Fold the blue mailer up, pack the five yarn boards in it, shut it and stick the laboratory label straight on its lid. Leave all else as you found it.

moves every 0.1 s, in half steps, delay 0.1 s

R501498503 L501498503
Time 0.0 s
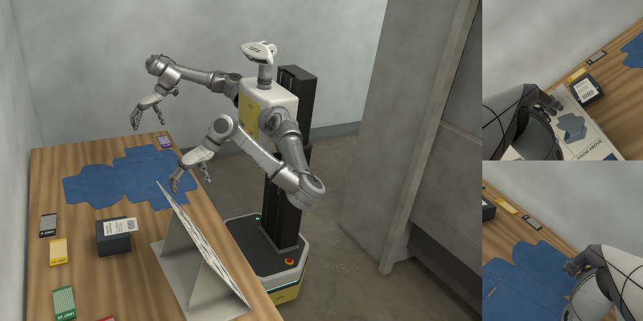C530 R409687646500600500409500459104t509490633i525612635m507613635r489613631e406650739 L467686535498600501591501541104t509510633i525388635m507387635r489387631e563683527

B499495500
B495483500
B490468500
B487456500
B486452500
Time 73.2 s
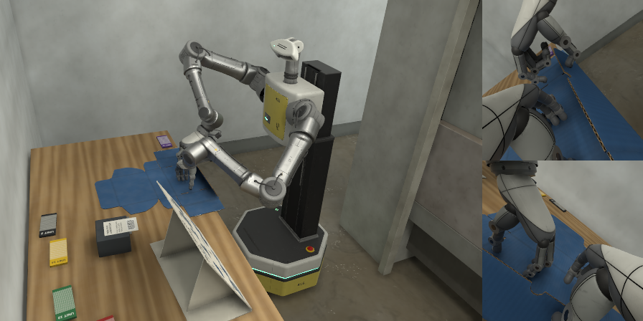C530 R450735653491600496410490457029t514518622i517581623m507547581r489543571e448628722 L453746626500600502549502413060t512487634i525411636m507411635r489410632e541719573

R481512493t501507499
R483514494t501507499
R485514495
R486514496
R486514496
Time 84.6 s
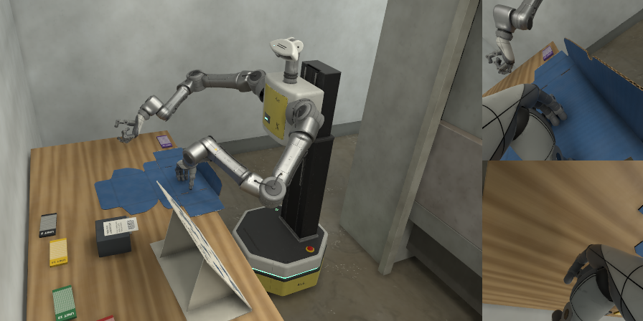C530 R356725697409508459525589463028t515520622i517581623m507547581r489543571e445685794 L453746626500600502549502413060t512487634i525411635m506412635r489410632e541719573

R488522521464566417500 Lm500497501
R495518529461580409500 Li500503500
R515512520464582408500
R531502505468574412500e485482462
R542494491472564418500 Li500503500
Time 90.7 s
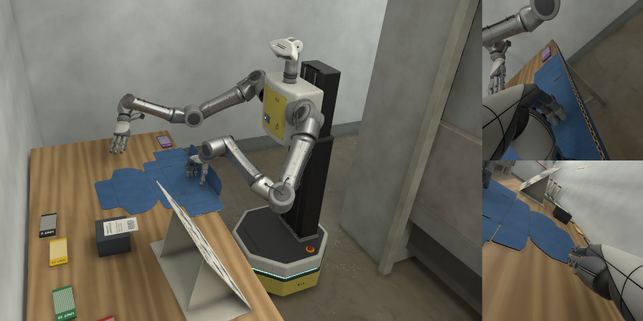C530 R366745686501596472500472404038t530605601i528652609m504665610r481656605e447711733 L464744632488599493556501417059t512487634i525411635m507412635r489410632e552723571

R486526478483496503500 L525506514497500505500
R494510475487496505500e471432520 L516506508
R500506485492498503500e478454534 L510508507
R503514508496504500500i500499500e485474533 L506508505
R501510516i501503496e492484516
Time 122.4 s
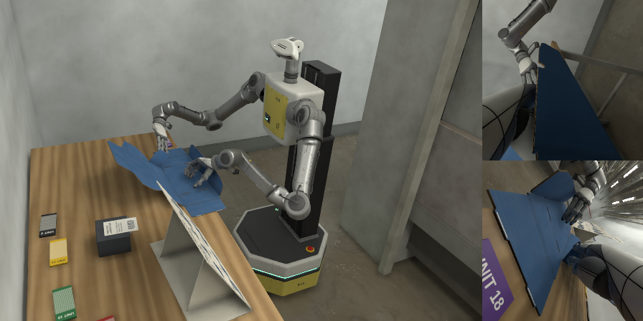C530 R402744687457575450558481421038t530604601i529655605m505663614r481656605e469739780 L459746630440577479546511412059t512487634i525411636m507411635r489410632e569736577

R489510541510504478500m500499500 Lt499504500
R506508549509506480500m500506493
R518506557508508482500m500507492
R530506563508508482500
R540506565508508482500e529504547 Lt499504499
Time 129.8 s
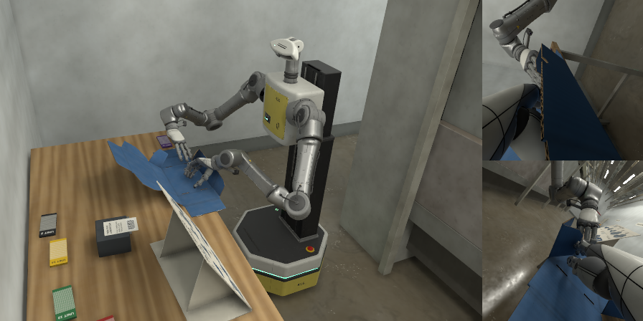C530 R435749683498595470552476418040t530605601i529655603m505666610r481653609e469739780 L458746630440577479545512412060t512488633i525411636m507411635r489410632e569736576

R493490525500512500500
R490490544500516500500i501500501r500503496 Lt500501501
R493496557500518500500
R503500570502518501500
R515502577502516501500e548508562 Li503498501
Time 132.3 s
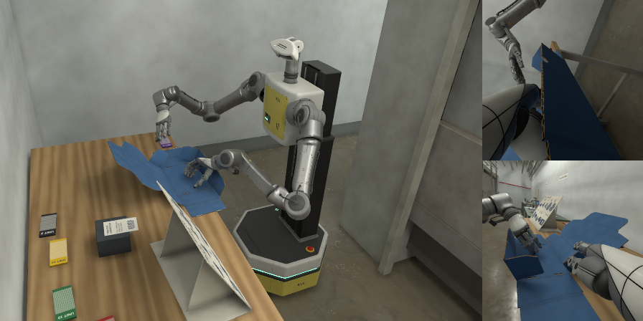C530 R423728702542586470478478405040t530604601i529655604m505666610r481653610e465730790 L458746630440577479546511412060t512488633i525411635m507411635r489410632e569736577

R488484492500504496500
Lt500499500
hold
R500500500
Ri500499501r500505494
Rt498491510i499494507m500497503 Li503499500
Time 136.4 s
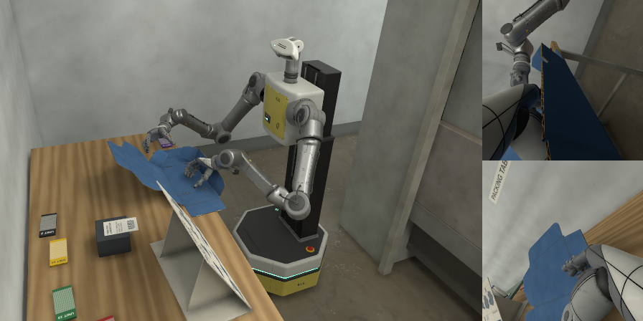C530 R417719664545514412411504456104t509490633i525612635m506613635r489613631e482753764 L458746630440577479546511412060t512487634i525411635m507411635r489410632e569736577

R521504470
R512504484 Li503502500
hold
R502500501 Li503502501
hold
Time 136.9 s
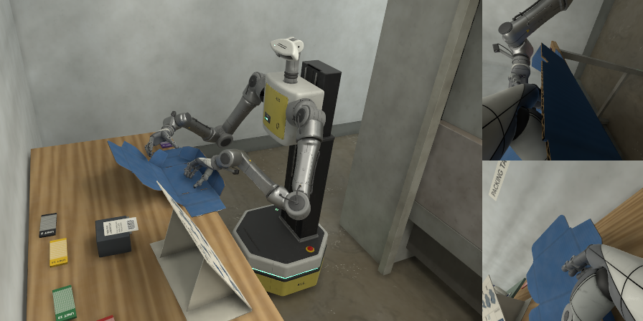C530 R421720657544514412410504456104t509490633i525612635m506613635r489613631e484754760 L458746630440577479546511412060t512487634i525411635m507411635r489410632e569736577

Li503502501
R503504504
R508508506 Li503502500
R513506510 Lt500497501
R515502509497500501500
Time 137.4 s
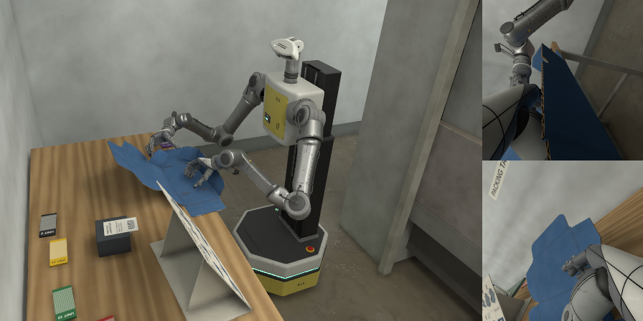C530 R422721658544514412410504456104t509490633i525612635m506613635r489613631e486755760 L458746630440577479546512412060t512487634i525411636m507411635r489410632e569736577

R519500511
R522498510499498502500
R522496510498498504500
R522496510 Li503503500
R521498512499500502500
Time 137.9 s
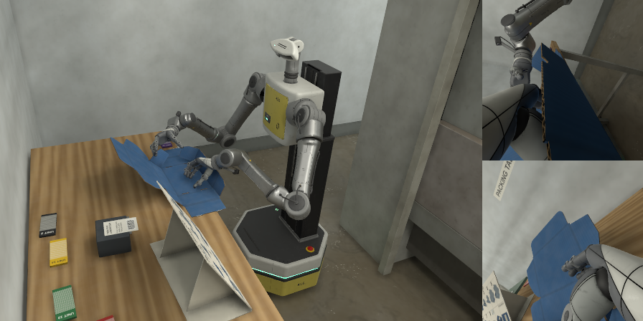C530 R427721660545514412411502455104t509490633i525612635m506613635r489613631e489757763 L459746630440577478546511412059t512487635i525411635m507411635r489410632e568736577

R522498510499500502500
R520502509498500504500 Lt501497499
R520502509498498504500r499500501
R520504509498498504500
R520506509496498503500
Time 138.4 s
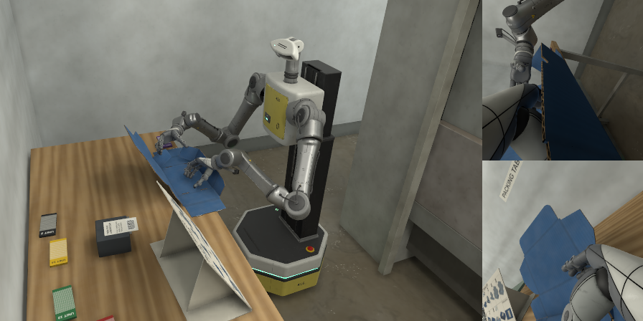C530 R432721663544514411411499455104t509490633i525612635m506613635r489614631e494759766 L458746630440577479546511412060t512487634i525411635m507411635r489410632e569736577

R519508511496498503500
R519508511498500504500
R517508510498500504500r499498500
R516508508
R513508506499498502500 Lt501496501
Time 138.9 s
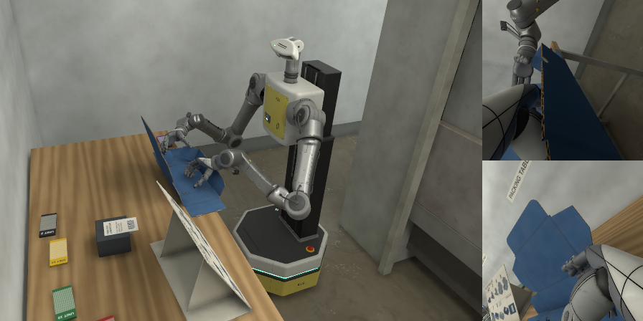C530 R437722666544514411411494455104t509490633i525612635m506613635r489614632e499760769 L458746630440577479546511412060t512487634i525411635m507411635r489410632e569736577

R509506504
Rr498500500
R502500501 Li502504501
hold
hold
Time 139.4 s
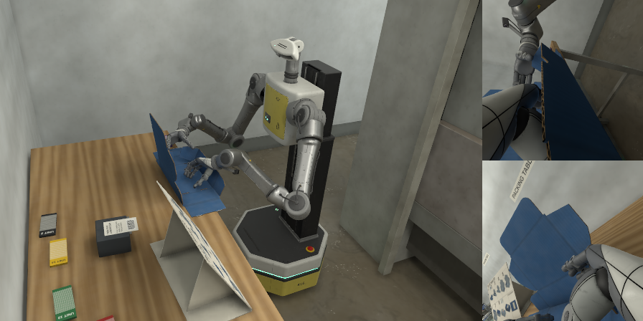C530 R439723667545514412411493454104t509490633i525612635m506613635r489613631e501761771 L459746630440577478546511412060t512487634i525411635m507411635r489410632e568736577

hold
hold
hold
R498504499495500506500t501505501i500497501m500496500r499496500 Lt501496499
R497508501491498514500t501509501i500493501m500493500r500493500e507504499 Li503503499
R496506500492498512500t502511500i500490500m500490500r500491500e504502497
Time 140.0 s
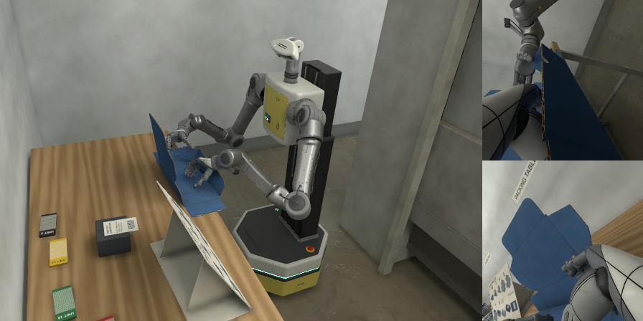C530 R439724667544514412412490454104t509491633i525611635m506612635r489612631e501761771 L459746630440577479546511412060t512487634i525412636m507411635r489410632e569736577

R495504497495498506500t502510500i500490499m500490500r500490500e496500498
R495504497497500505500t501509500i500492499m500490500r500489500
R495504497497500505500t501509500i500491500m500490500r500489500
R495504497497500505500t502510500i500490500m500489500r499489500
R495504496496500505500t502510500i500490500m500489500r499489500
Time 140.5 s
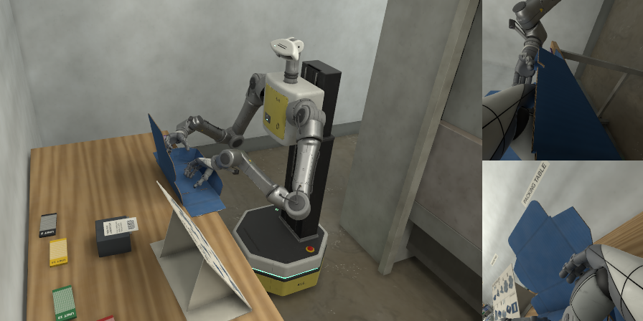C530 R437725666544514411413481454067t512510634i524594635m506594635r489594631e501761771 L458746630440577479546511412060t512487633i525411635m507411635r489410632e568736577

R496502498496498503500t502510500i500490500m500489500r499488500 Lt501496501
R496502498498498504500t501509500i500490500m500489500r499488500 Li502504501
R498502499497500505500t501509500i500489500m500493500r500490500
R498502499496500505500t500502500i500495500m500495500r500496500
R498502499496500503500t500503500i500496500m500496500r500496500
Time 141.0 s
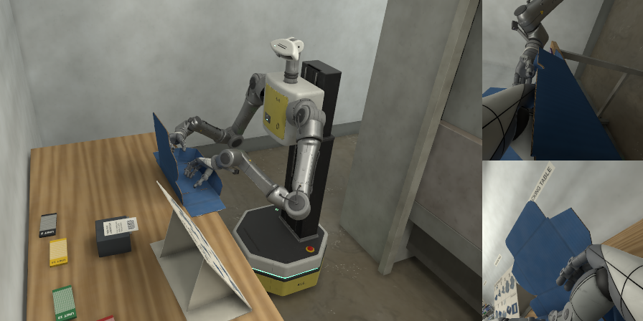C530 R437725666544514411415476454039t514524634i524578635m506579636r489579631e500761771 L458746630440577479546511412060t512487634i525411636m507411635r489410632e568736577

R498502499498498504500t500505499i500497499m500497499
R500502500497498505500t501518496i500490498m500495498
R500502500497500505500t502525493i499486497m500493498
Rt499495501i500503501m500501501
hold
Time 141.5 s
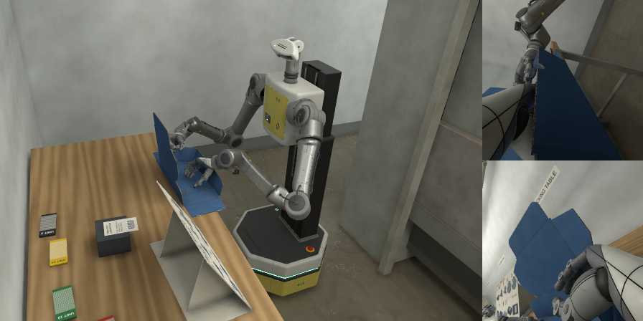C530 R436726666544514411416471454007t518544630i524565633m506570634r489575631e500761771 L459746630440577479546511412059t512487634i525411636m507411635r489410632e568736577

Ri501509502r499500500
Li503504500
hold
Rt500498500
R500502500t500497500 Lt501496499i503504499
hold
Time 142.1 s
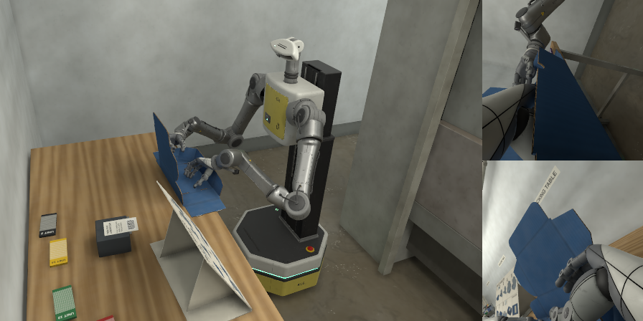C530 R436726666544514411416471454030t515528634i525575635m506575635r489576631e500761771 L459746630440577479546511412059t512487634i525411636m507411635r489410632e568736577

Rt499497501
Rr500499500
Rt500500501i500498500m500498500r500498500
R500504500496498505500t501505500i500495500m500495500r500495500 Li502505501
R498504499493498510500t501507500i500495500m500495500 Lt501495501
R498506499493498514500t501506500i500495500m500495500r500495500
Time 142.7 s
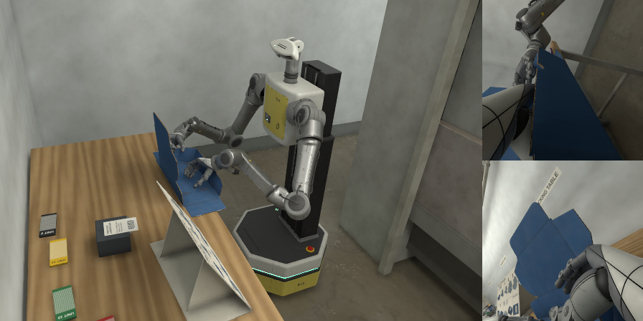C530 R436726666545514412418468453025t515530635i525571636m506571635r489573631e499760771 L458746630440577479546511412060t512487633i525411635m507411635r489410632e568736577

R500506500493498514500t501505500i500495500m500495500r500495500
R498506499491496514500t501505500i500495500m500495500r500495500
R498506499491496514500t501505500i500494500m500495500r500495500
R498504499493498514500t501504500i500494500m500495500r500495500
R497504501494498513500t500506498i499496499m500498499r500494500
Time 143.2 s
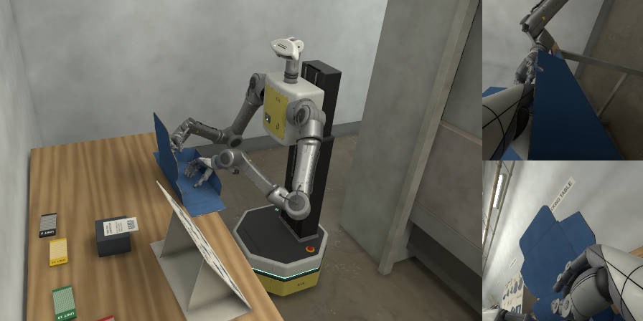C530 R436727666545514412424454454008t517539634i525563636m506564636r489566632e499760770 L459746630440577479546511412059t512487634i525411636m507411635r489410632e568736577

Rt502518493i498490496m500494497
Rt502523491i498487495m500493497
Rt501515494i499491496m500495498
Rt500510496i499492497m500498500
Rt498491503i500501501m500503502
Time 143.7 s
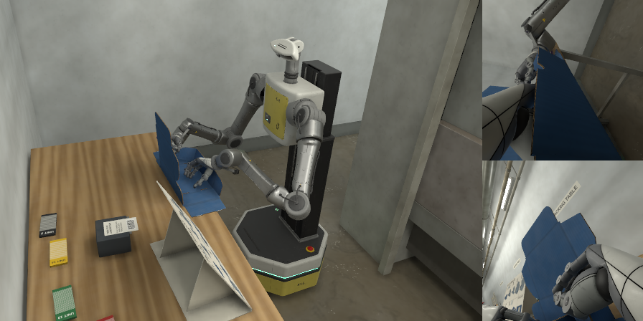C530 R435728666545514412426450454000t519550631i525559635m506557633r489562632e499760769 L459746630440577479546511412059t512487634i525411636m507411635r489410632e568736577

hold
Rt498492502r499498499
Rt499493502
Rt499494502 Lt501495499
Rt499493502
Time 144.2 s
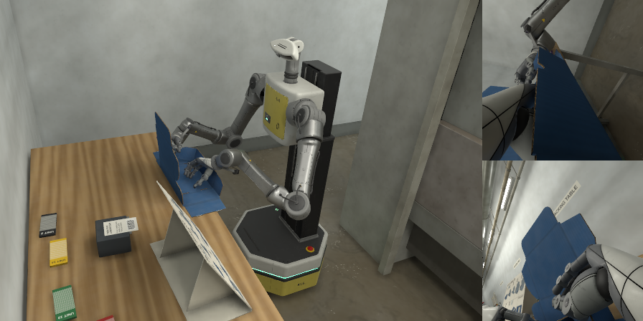C530 R435727666545515412426450454000t517544634i525560636m506560635r488561631e498760769 L459746630440577479546511412059t512487634i525411636m507411635r489410632e568736577

R503502499
R504500497504502491500t499491500i500504499m500504500r500503500 Lt501495500
R503496495510506478500t498487500i500507500m500507501r500506500
R504494495514508471500t497483499i500510500m500510500r500507499
R506492496514508469500t497480499i500511500m500511500r500511500 Li502504499
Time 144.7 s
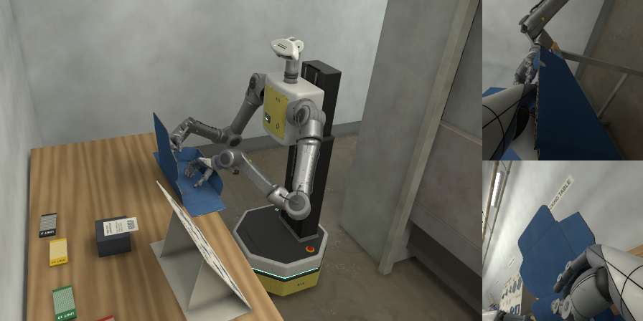C530 R435726666545515412421460453013t516536634i525565635m506565635r488565631e497760771 L458746630440577479546512412060t512487634i525412636m507411635r489410632e569736576

R507494499511506472500t497479498i500511500m500511500r500516500
R507496499508504477500t497479498i500511500m500511500r500514500
R508498502507504486500t497482498i500511500m500511500r500516499 Li502505500
R508498502504502491500t498485498i500510500m500510500r500518498
R507500503503502495500t500502501r500515498 Li502505501
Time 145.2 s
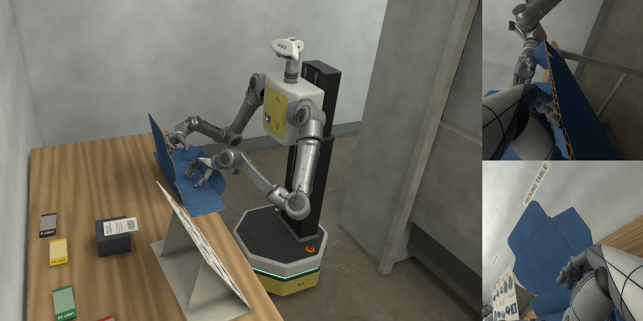C530 R436725666544515411413481454061t511506632i525583635m506583635r489588630e498760772 L458746630440577478546511412060t512487634i525411635m507411635r489410632e568736577

R507500503500500496500t500503502r499502501 Lt501495501
R507500503t501508502r499494502
R507500503501500498500t501507501
R505502503500500500500t500506501i500496500m500498500r499493501 Li502505500
R504504502498500504500t500515499i499490499m500495499
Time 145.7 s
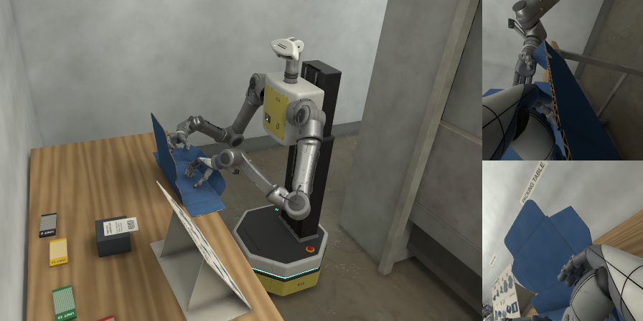C530 R438725666544514411413483454061t512510634i525587635m506588635r489593631e500760773 L459746630440577478546511412059t512487634i525411636m507411635r489410632e568736577

R502504501497500505500t500501500i500501500m500501500r500497500
R502504501497498505500t500498500
Rt499494500r500499500
R500502500499500502500t499496500m500501500 Lt501496499
hold
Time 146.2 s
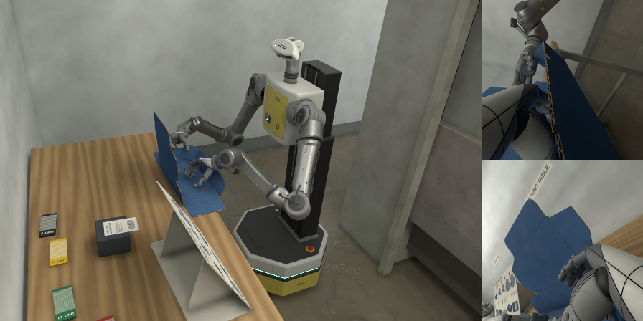C530 R439725667544514412414479453057t513514634i525587635m506588635r489589631e500760774 L459746630440577478546511412059t512487634i525411635m507411635r489410632e568736577

hold
Rr499499500
Lt501495500
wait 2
R499498497500502496500t500502500i500498500m500498500r500497500
R497494496502502490500t500501500i500499500m500500501r500496500
R492490494505502485500t501514499i500493500m500497500
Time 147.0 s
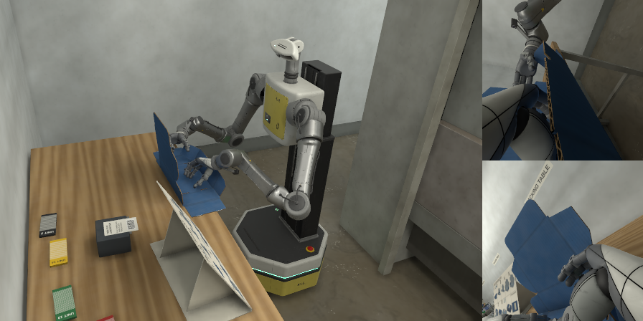C530 R438725667544515411414479454058t512513634i525587635m506588635r489588631e500760774 L458746630440577479546511412060t512487634i525412635m507411635r489410632e569736577

R488488492508502484500t502526495i499486498m500493498
R485486491508504482500t503531493i499483497m500489498 Lt501494500
R483484490508504482500t499492501i500504500m500500501
R477482487508504482500
R472482485508502482500 Lt501494501
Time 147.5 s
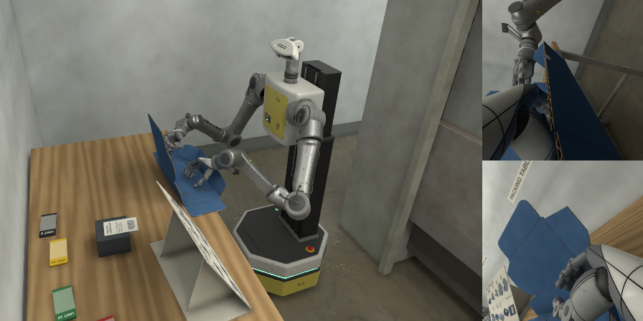C530 R435722665544513411411495455022t517538630i524573634m506579634r489584631e496759770 L458746630440577479546511412060t512487634i525411635m507411635r489410632e569736577

R466482484507502486500t499493501m500501500
R458482487506502492500
R458476505 Lt501495500
R467474524
R475476535
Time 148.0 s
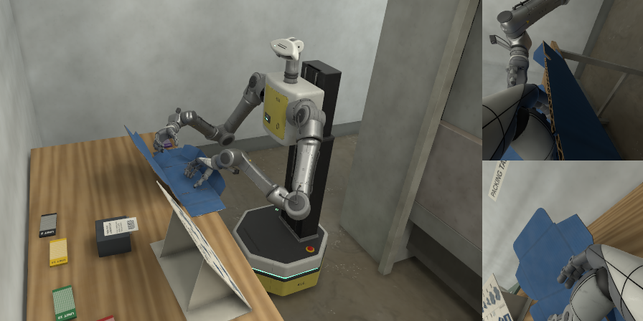C530 R425717662544514411410507456049t513518634i524583635m506584636r488584631e486755766 L459746630440577478546511412059t512486635i525411636m507411635r489410632e568736577

R480482537
R485488533
R489492524 Lt501495499
R494496513
hold
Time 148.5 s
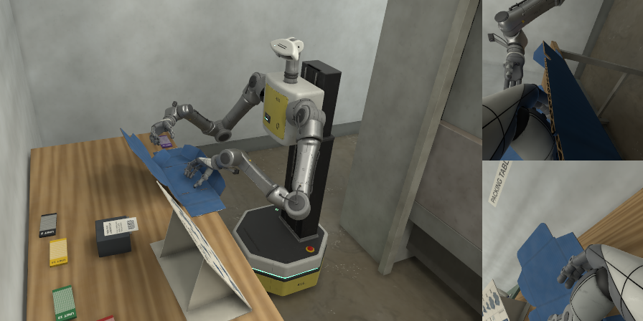C530 R420713670544514411410507457049t513518634i524583635m506583636r488584631e482752772 L459746630440577478546511412059t512487634i525411635m507411635r489410632e568736577

Lt501495500
hold
R501500503t500502500i500499501m500498500r500498500
R502498510500498504500t501506500i500496501m500495500r500495500
R503498521501496512500i500492500m500494500
R505498536501494521500t501505500i500494500m500494500r500495500
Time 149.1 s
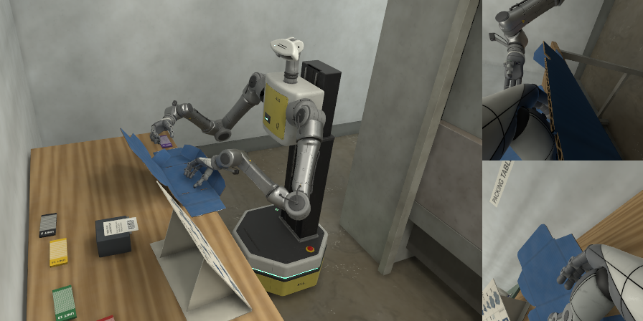C530 R421713672544515412410505456042t514522634i524581636m506580636r489581631e482751773 L458746630440577479546511412059t512487634i525411635m507411635r489410632e569736577

R506500545502494525500t501504500i500495500m500495500r500495500e506496534
R507500547501494527500r500495500
R507500545501492527500t500505499i500496499m500498499
R506500543503492528500t500500501i500499500m500499500r500499500
R507502541503492528500t500501500i500498500m500499500 Li503504500
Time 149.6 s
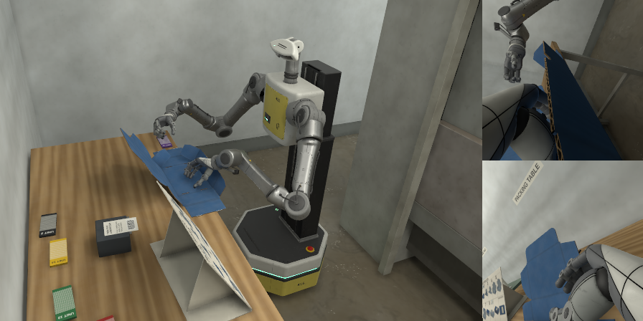C530 R422713684544527414414485451029t515528634i524573635m506574635r489574631e484750782 L458746630440577479546511412060t512487634i525412635m507411635r489410632e568736576

R508504539503492528500i500501500
R509504537501492527500
R510506536502492525500m500501500
R510508536502492525500
R510508531503492528500t500499500 Lt501494500
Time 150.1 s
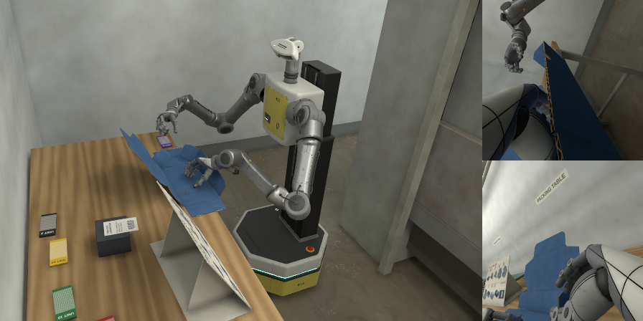C530 R424715693542538418422468446029t515528634i524574635m506573635r489575631e486748791 L458746630440577479546511412060t512487634i525412635m507411635r489410632e569736577

R508508530503492528500
R510508527503492528500
R510510527501492527500
R509510524502492525500
R508510521503492526500
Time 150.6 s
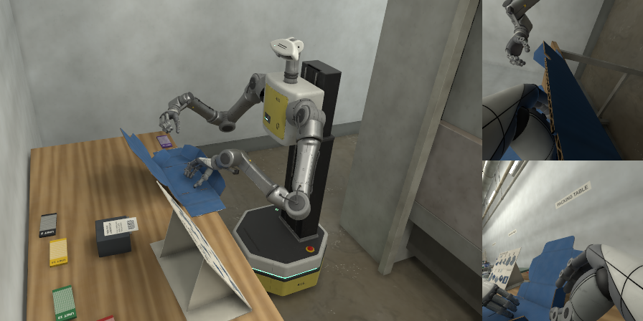C530 R426718701536549421437451440030t515527634i524574635m506574635r489575631e489747796 L458746630440577479546511412059t512487634i525411635m507411635r489410632e569736577

R509512519503492528500 Li502504500
R510514520503492528500
R509516519502492525500
R509516518503492526500
R510518516503492528500
